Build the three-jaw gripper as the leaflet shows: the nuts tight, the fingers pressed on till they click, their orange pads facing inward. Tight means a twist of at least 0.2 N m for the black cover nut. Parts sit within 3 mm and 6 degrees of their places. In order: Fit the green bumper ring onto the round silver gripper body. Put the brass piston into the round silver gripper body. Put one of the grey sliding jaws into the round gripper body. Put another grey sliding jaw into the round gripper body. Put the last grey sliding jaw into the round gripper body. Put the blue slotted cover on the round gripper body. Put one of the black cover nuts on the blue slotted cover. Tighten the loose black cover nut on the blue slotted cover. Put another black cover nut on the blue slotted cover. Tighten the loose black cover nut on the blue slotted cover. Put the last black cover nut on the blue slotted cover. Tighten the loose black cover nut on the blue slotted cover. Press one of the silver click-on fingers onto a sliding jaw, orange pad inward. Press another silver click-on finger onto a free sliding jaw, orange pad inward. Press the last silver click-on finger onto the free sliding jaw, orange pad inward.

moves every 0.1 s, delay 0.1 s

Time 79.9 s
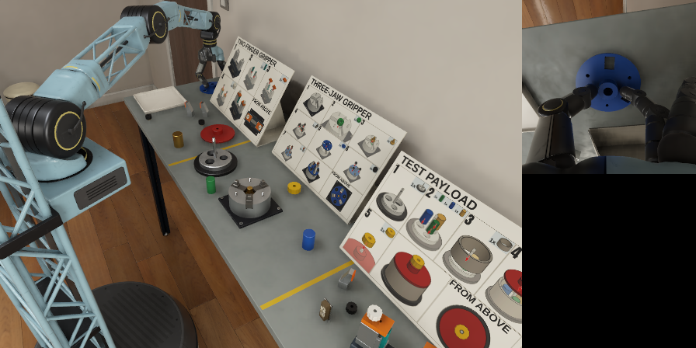C537 R445690672500600500594500535036t500469676i530622659m500529678r470625657e408595566

Rm500495500
Rt500501500m500499500
Rt500509497i500501499m500489496r500497503
Rt500516495i500497502m500479492r500493506
Rt500521492i500493505m500472488r500493506
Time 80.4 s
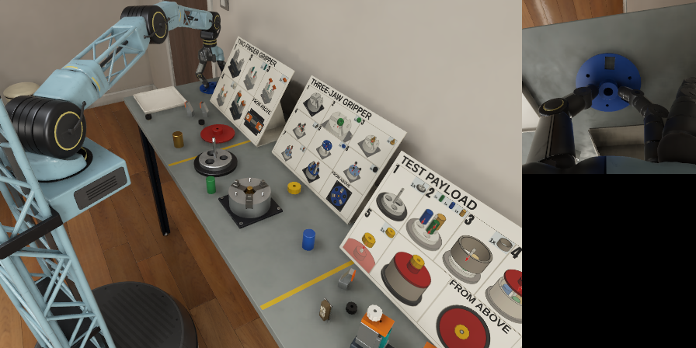C537 R445690672500600500594500535031t500471676i530621660m500525678r470624658e408595566

Rt500520493i500492506r500492506
Ri500495504r500492506
Ri500498501r500492506
Rr500492505
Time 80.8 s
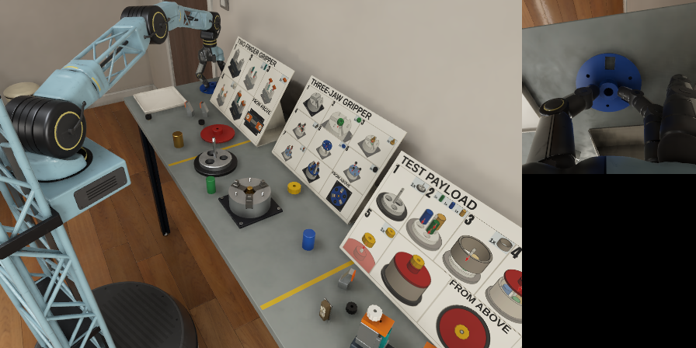C537 R445691672500600500594500535029t500472675i530609670m500524677r470613666e408595566

Rr500492505
Ri500503498r500493504
Ri500504497r500492504
R500495500
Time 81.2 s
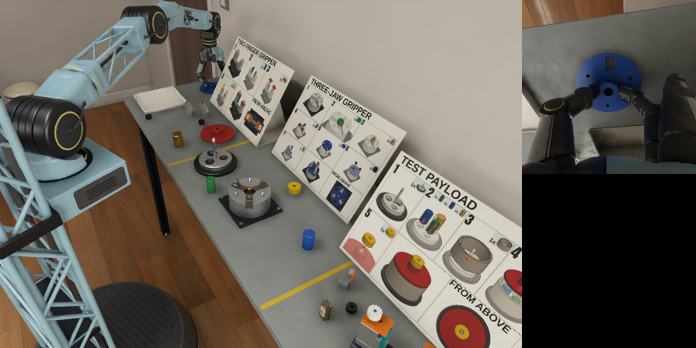C537 R445691672500600500594500535029t500472675i530604673m500524677r470604672e408595566

R500486500r500494503
R500479500i500505497r500494503
R500477500
R500483500
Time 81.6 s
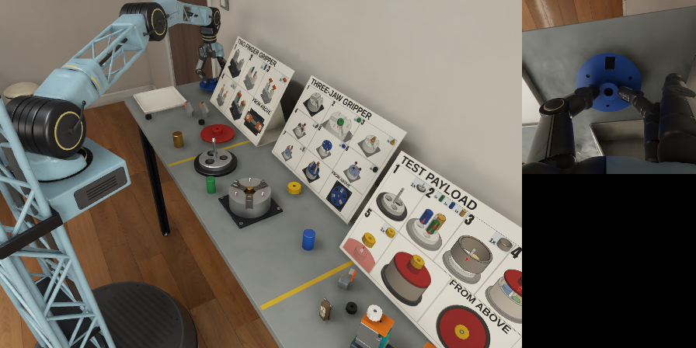C537 R445686672500600500594500535029t500472675i530603674m500524677r470597675e408592565

R500491500
hold
hold
hold
R496489499
